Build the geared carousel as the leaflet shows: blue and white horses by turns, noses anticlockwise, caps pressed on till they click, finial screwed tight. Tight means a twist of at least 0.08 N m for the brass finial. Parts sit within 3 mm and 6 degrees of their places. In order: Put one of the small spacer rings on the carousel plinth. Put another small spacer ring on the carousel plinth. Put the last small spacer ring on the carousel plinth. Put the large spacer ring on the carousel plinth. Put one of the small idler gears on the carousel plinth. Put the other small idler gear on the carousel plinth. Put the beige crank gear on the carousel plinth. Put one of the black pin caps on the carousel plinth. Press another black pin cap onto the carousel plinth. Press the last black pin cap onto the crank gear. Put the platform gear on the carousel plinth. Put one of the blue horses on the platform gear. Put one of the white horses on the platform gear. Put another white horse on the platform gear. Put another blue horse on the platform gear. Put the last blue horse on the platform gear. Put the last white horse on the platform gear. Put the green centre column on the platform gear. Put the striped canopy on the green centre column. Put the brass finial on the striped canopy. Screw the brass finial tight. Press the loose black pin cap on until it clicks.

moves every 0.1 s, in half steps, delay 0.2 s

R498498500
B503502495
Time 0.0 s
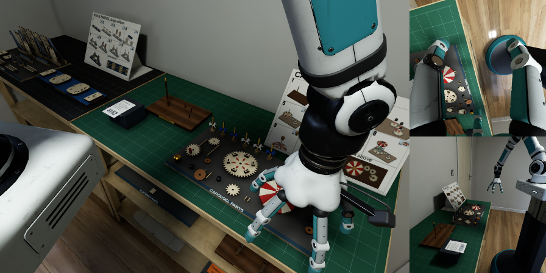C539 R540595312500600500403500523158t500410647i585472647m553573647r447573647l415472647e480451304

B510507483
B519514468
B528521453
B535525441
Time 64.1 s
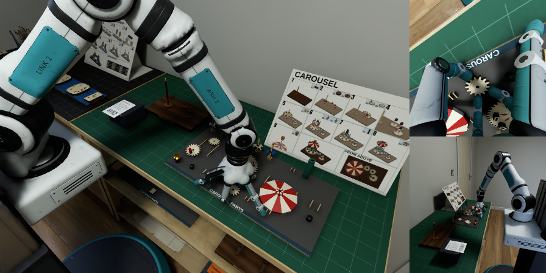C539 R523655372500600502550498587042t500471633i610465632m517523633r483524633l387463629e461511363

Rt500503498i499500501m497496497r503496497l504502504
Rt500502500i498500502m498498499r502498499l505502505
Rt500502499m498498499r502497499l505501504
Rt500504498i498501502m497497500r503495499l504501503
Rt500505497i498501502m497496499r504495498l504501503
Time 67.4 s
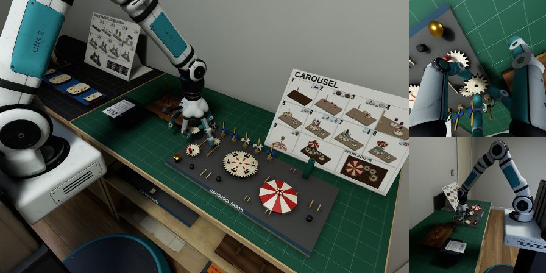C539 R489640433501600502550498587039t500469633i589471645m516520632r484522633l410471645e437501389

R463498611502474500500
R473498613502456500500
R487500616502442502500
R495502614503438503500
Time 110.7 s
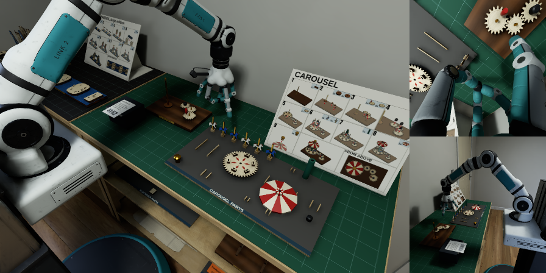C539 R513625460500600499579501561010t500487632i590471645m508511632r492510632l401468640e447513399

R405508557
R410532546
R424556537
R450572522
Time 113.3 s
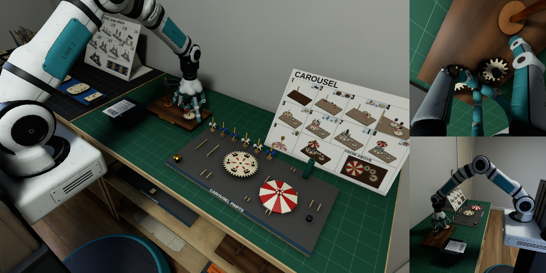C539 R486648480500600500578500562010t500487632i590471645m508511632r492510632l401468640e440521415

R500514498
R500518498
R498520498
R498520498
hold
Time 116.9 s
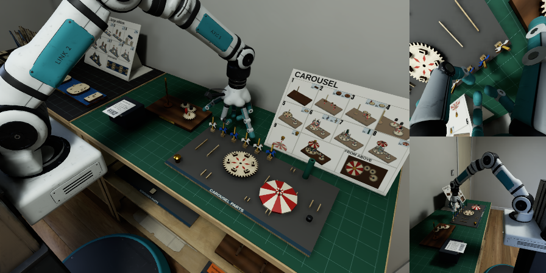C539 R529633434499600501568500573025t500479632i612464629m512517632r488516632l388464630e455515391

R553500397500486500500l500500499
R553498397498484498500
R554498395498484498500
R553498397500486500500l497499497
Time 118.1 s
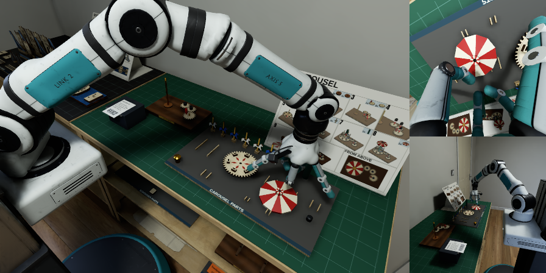C539 R565633367499600501540500591025t500479632i612464629m512517632r488516632l389464631e472525362

R538544422500490500500
R527560444498492500500
R512558472498496498500
R504540491
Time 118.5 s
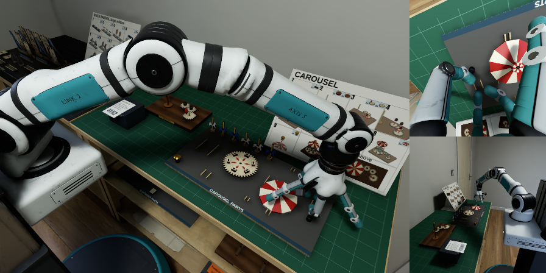C539 R574640348499600501533500594025t500479632i612464629m512517632r488516632l389464631e480538353

R498520500
hold
hold
hold
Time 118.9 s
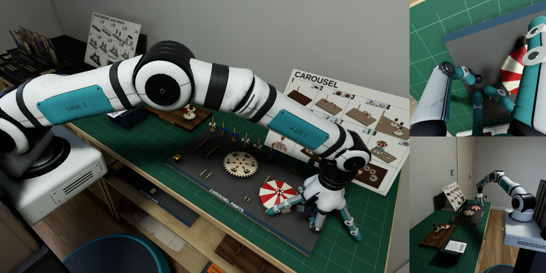C539 R576648346500600500532500595025t500479632i612464629m512517632r488516632l389464631e482545351

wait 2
R496496501
hold
R496496501500498500500
hold
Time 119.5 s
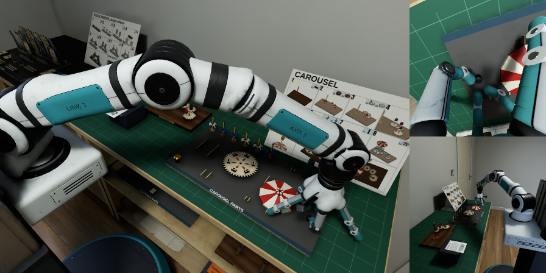C539 R576648346500600500532500595025t500479632i612464629m512517632r488516632l389464631e482545351

R498498502500500500500
R498500500
R498512500
R498524502
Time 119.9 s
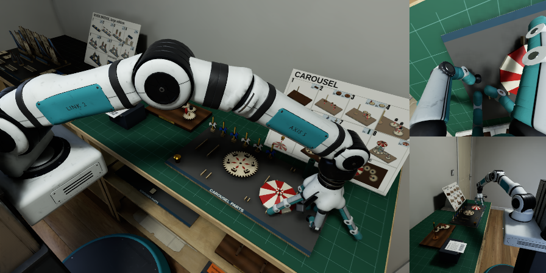C539 R576648346500600500532500595025t500479632i612464629m512517632r488516632l389464631e482545352

R498526502
R498518502
R498508500
R498500500
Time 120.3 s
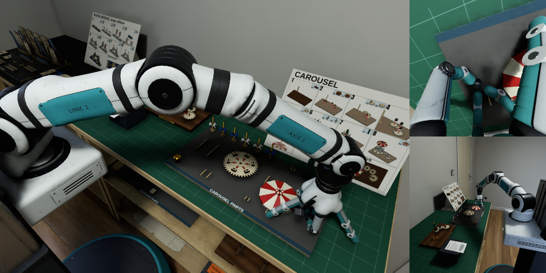C539 R576653347500600500532500595025t500479632i612464629m512517632r488516632l389464631e483547352

hold
Rt500501500m499499500r501499500l498499498
Rt500505500m497496500r503496500
hold
Rt500505500m497496500r503496500
Rt500505500m497496500r503496500
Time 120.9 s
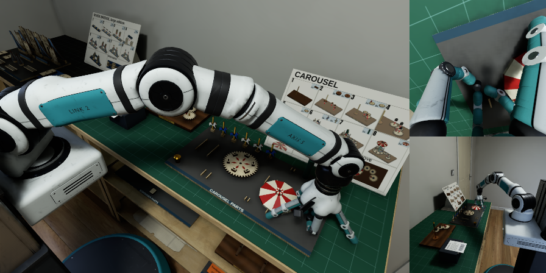C539 R576654347500600500532500595022t500481632i612464629m511516632r489515633l389464631e483548352

Rt500504500m497496500r503496500
Rt500500499m500499500r500499500
Rt500507494i498501502m496495494r504494494l501500500
Rt500514488i496501504m492489489r508489489l503501503
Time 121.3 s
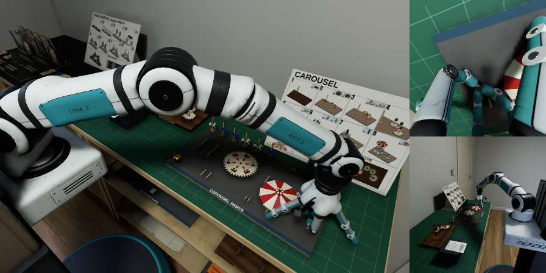C539 R576654347500600500532500595012t500486633i612464629m509512633r492512633l388464630e483548352

R498490500t500518484i494502505m490486485r511486485l506502505
R498480500t500517485i494502505m491487487l506502505
R496472499i494502505m490486487l506502505
R496470499i494502505m489487487l506502505
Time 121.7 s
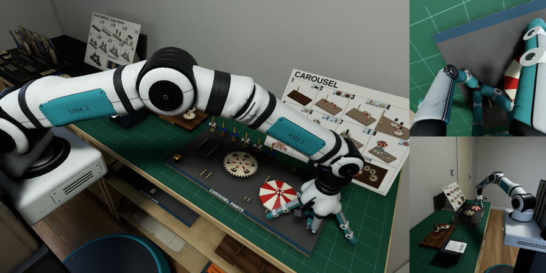C539 R576654347500600500532500595010t500487632i609464632m508511631r492511632l392465634e483548352

R498480500i494502504
R498490500i494502504
Ri494502504
Ri493502504
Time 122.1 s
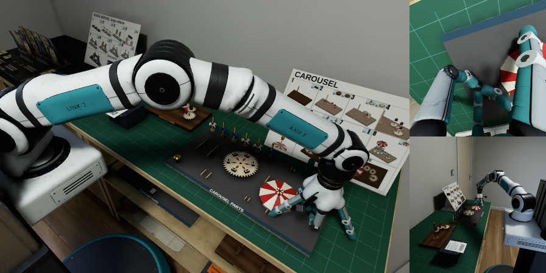C539 R576648346500600500532500595010t500487632i602467638m509511631r493511632l399467639e482545352

R496494501
R490478508500504500500i494502503
R480462518500508500500i494502503
R458460542500512500500
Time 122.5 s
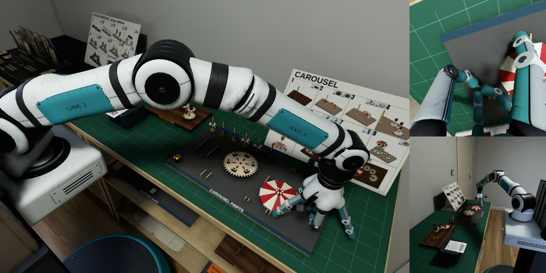C539 R576648347500600500532500595010t500487632i595469642m509511631r493511632l400468640e482545352

R434468565500518500500
R421478581500524500500
R416488584500528500500
R415496586500532500500
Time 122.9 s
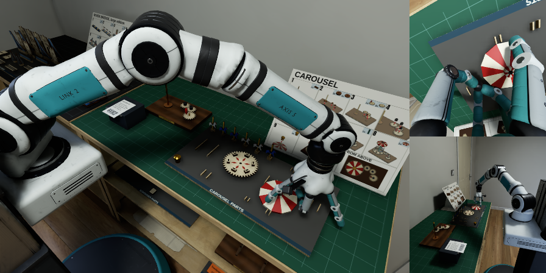C539 R567641355500600500541500591010t500487631i589471645m509511631r493511632l400468640e476532356

R415498586500534502500t500517485r509485486
R415498586502534502500
R417496586502532500500
R415496586502532500500
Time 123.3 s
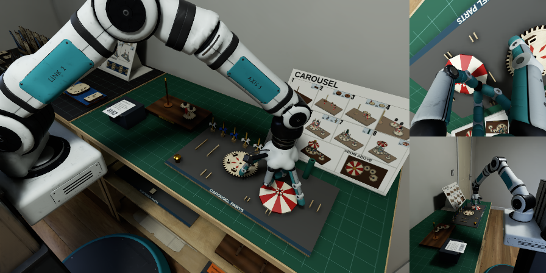C539 R550640374500600499561500579010t500487632i589471645m509511631r493511632l400468640e467518365

R415498586502530500500
R415498586500526502500
R415496586500522502500
R417498586502516500500
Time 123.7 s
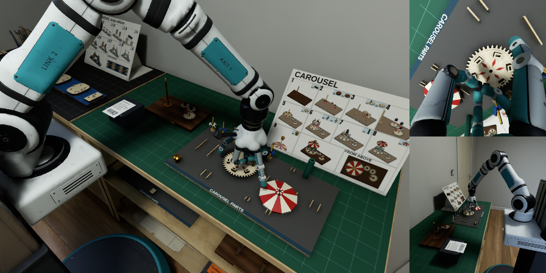C539 R532640393501600500578499563010t500487632i589471645m509511631r493511632l400468640e458510373

R417498586502510500500
R419498587
R421498589
R426498592
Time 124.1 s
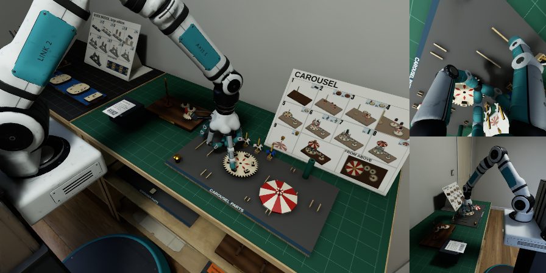C539 R514640412500600500585500552010t500487632i589471645m509511631r493511632l400468640e449505381

R432498596
R441498602m488488488r509485487
R448498605
R453500609
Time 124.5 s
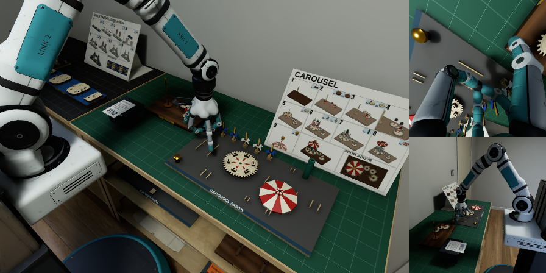C539 R498640432500600500585500552010t500487632i589471645m509511631r493511632l400468640e442504389

R458502607
R464506597
R473512578
R484518546
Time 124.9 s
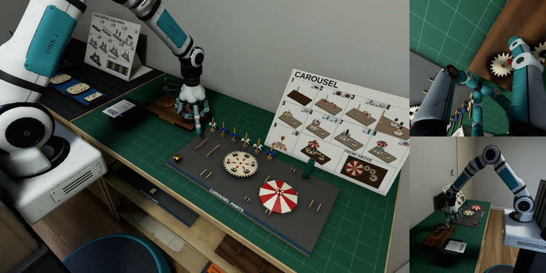C539 R488640456500600500585500552010t500487632i589471645m508511632r492511632l400468640e438508400

R492520519
hold
R500502498
hold
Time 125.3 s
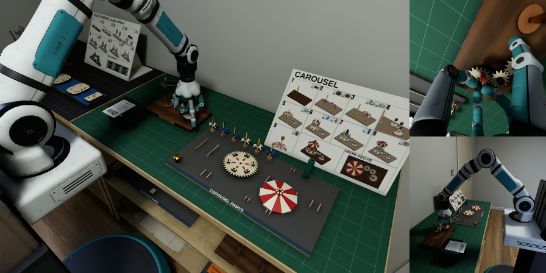C539 R484644468500600500585500552010t500487632i589471645m508511632r492510632l400468640e438513407

hold
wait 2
R501498496
R503498495
hold
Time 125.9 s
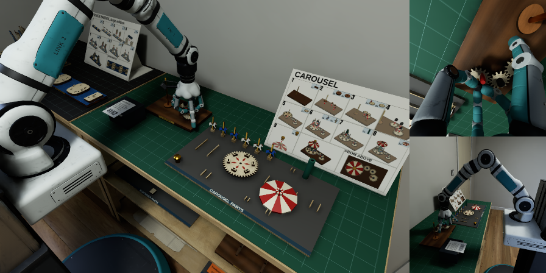C539 R484645468500600500585500552010t500487632i589471645m508511632r492510632l400468640e438513408

hold
hold
R500506498
R500512500
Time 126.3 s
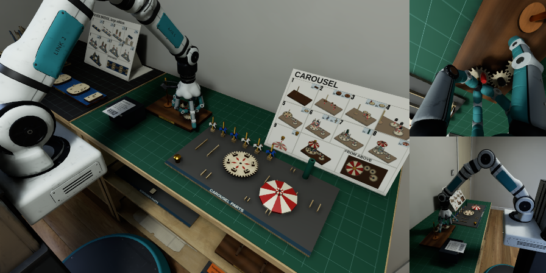C539 R484645468500600500585500552010t500487632i589471645m508511632r492510632l400468640e438513407

R500514500
R500512498
hold
hold
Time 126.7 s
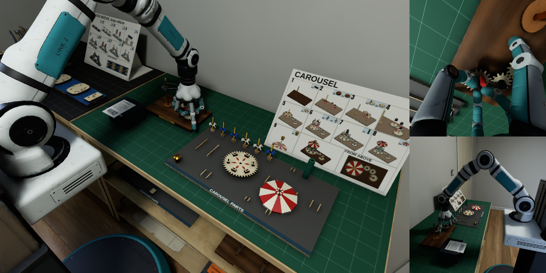C539 R484647468500600500585500552010t500487632i589471645m508511632r492510632l400468640e439515408

R500498498
hold
R500500498
R500506498
R500512498
R500516498
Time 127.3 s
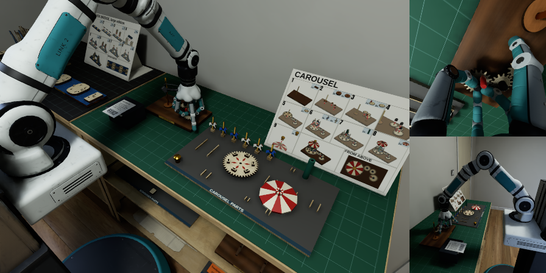C539 R484648468500600500585500552010t500487632i589471645m508511632r492510632l400468640e439515409

R500522498
R500522498m490486487r511486486
hold
hold
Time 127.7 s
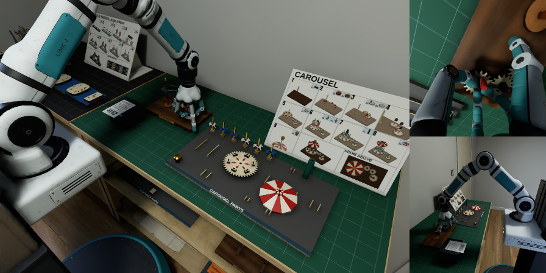C539 R484649468500600501585500552010t500487631i589471645m508511631r492510632l400468640e440516409

R498510498
R498500498
R498496498
R498494498
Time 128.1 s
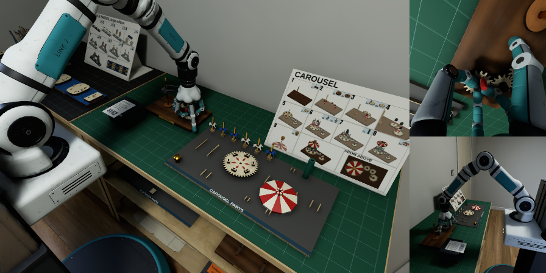C539 R484649468500600500585500552010t500487631i589471645m508510631r493510631l400468640e440516409

hold
R500494498
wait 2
Rt500509493m494493494r505492494
Rt500500499m500499500r500499500
Rt500499500m500501500r500501500
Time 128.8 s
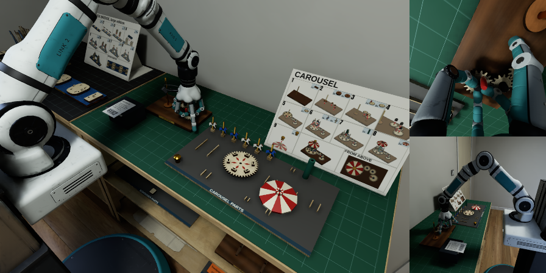C539 R484649468500600500585500552010t500487632i589471645m508510632r493511632l400468640e439515409

hold
Rt500500499m500501499r500501499
Rt500499499m500501499r499501499
Rt500496499m502503499r497503499
R498494498t500496499m502503499
R498478498i503499499r498503500l498499499
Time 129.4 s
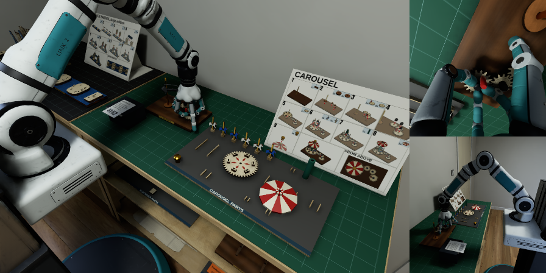C539 R484648468500600500585500552014t500485632i589471645m510512633r492512632l400468640e439515409

R499460494t500499501i512496493m501502501l493498495
R501446476t500496501i513496492m503504501r497504501l494498495
R504444454t500493501i513496492m504507501r495506501
R508458426500502500500t500490500i512496491m506509500r493509500l491497492
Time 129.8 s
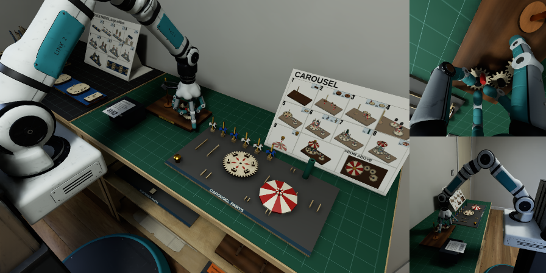C539 R484644468500600500585500552022t500481632i592470644m511515632r489515632l399467639e438513407

R513480405t500489502i510497493m507510502r493510502l492497493
R527496397500502500500t500488506i508497493m507510506r493510506l491497492
R543500399500504500500t500489509m506508509r493510510l493498494
R558502404t500490511m507510512r493509511l496499496
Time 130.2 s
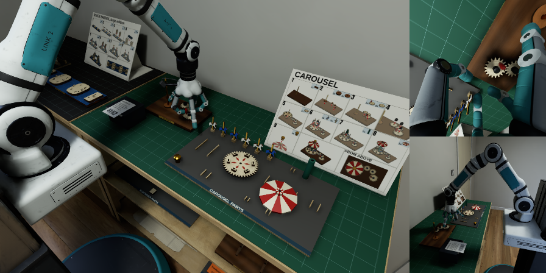C539 R486636453500600501586500551042t500471633i608465633m517523633r483523633l393465635e435504397

R567504410498502500500t500490508m507509509r493509508l496499496
R572502416498504500500t500490505m507510505r493509505l499499498
R575502420t500489502m507509502r493509502
R577502421498504500500t500489500m507509500r493510500
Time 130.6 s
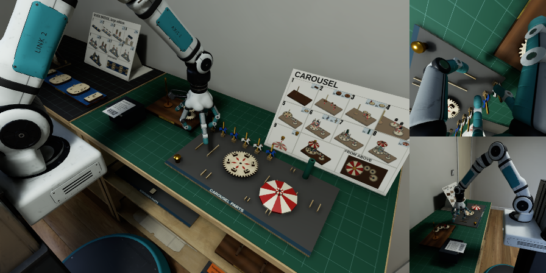C539 R497636433500600501587500550070t500457645i612463629m526535645r474535645l388464630e440502388

R578504423t500488500m507510500r493510500
R578504423500502500500t500487500m507510500r493510500l500500501
R576508423500502500500t500487500m507510500r493510500
R571514428t500488500m507510500r493509500l500500501
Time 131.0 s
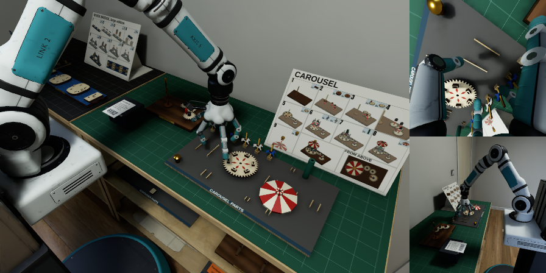C539 R514637416500600500588500547097t500444646i613463629m533546647r466546646l388463629e448505382

R560520440498502498500t500489500m507510500r493509500
R540526460t500491500r494508500
R517526479m503505500l499500499
R504516493
